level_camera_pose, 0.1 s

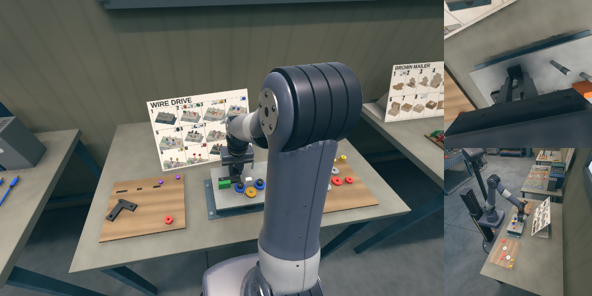R 52 589 443, 0 100 0, 99 0 16, 25. Base. Head -10 46. Camera 677, 0 72 70, 100 0 0
R513647361500600500599500516025 B500500500 E500500

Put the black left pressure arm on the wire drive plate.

R513648361500600500599500516040
